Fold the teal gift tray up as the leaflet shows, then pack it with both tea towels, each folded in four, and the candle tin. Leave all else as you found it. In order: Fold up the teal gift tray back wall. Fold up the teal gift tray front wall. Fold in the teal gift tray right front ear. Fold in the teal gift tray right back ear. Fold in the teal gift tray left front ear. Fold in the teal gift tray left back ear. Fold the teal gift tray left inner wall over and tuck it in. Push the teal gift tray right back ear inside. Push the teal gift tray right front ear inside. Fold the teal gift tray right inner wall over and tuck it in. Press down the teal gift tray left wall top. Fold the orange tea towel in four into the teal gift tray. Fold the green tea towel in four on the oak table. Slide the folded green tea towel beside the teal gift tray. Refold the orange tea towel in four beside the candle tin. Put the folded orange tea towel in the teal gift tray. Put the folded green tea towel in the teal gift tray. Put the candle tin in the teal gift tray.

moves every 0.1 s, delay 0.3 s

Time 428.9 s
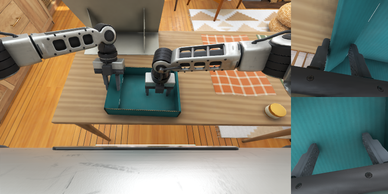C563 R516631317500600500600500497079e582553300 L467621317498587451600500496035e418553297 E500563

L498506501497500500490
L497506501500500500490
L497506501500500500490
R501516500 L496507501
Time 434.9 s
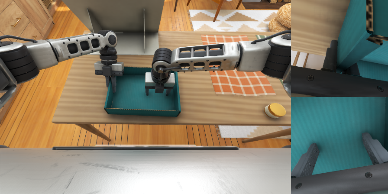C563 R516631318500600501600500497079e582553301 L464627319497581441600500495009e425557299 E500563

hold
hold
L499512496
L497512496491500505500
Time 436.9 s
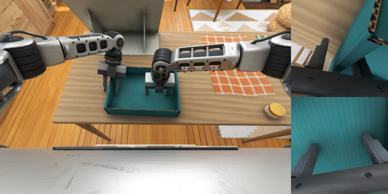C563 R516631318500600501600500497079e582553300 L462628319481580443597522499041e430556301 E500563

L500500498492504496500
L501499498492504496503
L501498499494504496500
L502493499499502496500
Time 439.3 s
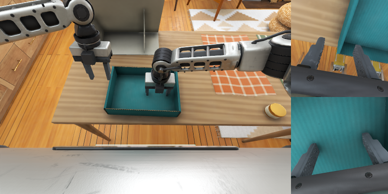C563 R516631317500600500600500497079e582553300 L461599317498597475600501497055e401540292 E500563

R503466499500501499500
R506467499500500497476
R509469499500500496500
R512473498500500495485
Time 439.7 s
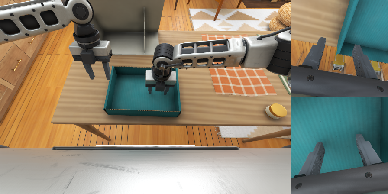C563 R516625317500600500600500496054e584550300 L461599317499596474600500497049e401540291 E500563

R521484498499500494500
R530495499499500492485
R535501498499500491500
R533504498500500492500
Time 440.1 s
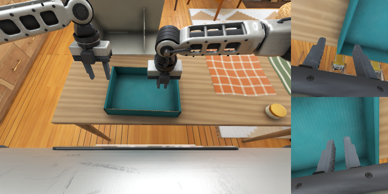C563 R520611316505600500600495496015e586542301 L461599317499597474600500497049e401540291 E500563

R522508499500500495500
R509511500500500497500
R503508500
hold
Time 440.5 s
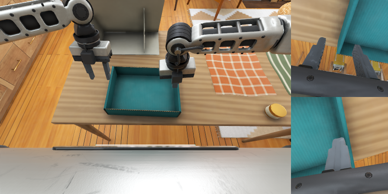C563 R534610315517599500598483496000e593540298 L461599317499597474600500497049e401540291 E500563

hold
R499501500
hold
R500503500
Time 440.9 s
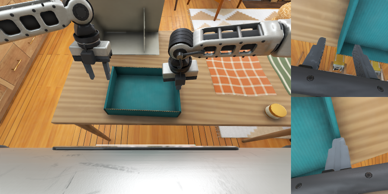C563 R537613315520598500598480496000e593541298 L461599317499597474600500497049e401540291 E500563

R500504500
R500505500
R500505501
R501505501
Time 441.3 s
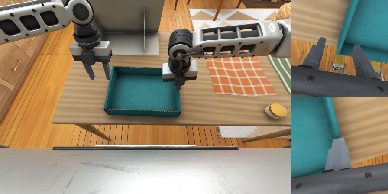C563 R536614315520598500598480496000e593541298 L461599317499597474600500497049e401540291 E500563

R501507501 L500501500
R501509501
R501510501
R501512501
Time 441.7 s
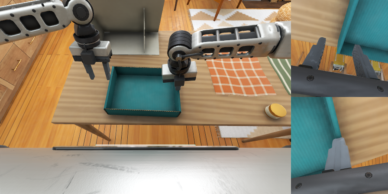C563 R536615315520598500598480496000e593542298 L461599317499597474600500497049e402540291 E500563

R501514501
R502516501
R502517501
R501501501
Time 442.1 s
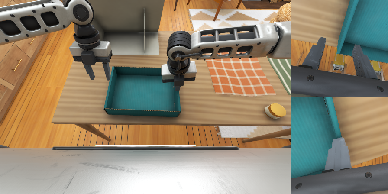C563 R536615316520598500598480496000e593542299 L461599317499597474600500497049e402540291 E500563

hold
hold
hold
hold
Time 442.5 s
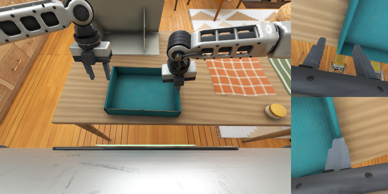C563 R536615315520598499598480496000e592541298 L461599317499596474600500497049e401540291 E500563

hold
R501495499
R502488499
R504479501
R506476500501500501514
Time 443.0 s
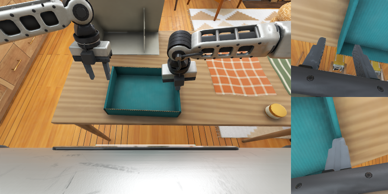C563 R536615316520598500598480496000e593542298 L461599317499597474600500497049e401540291 E500563

R512478501503499503500
R519483502504498506522
R523487503506497507500
R525489502506498507514
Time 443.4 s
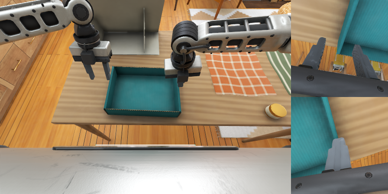C563 R538607315519598500598481496006e596538297 L461599317499597474600500497049e401540291 E500563

R525488502506498507500
R524488502507498507508
R520491502506498506500
R514494501504498504500
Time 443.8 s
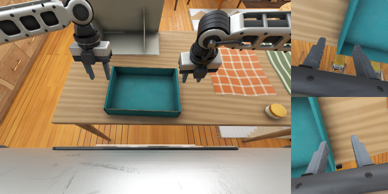C563 R547601316509599509600491498042e609534288 L461599317499597474600500497049e401540291 E500563

R507497501
hold
hold
hold
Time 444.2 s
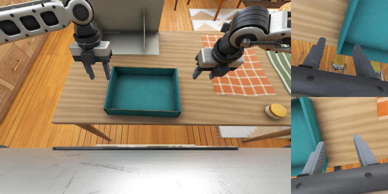C563 R556597317500598517600500501050e620531276 L461599317499597474600500497049e401540291 E500563

hold
hold
hold
R500500499
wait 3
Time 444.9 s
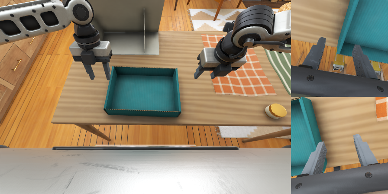C563 R556596317500598517600500501050e620531275 L461599317499597474600500497049e401540291 E500563

B500500498
B500500493
B500500486
B500500479
R501500500 B500500472
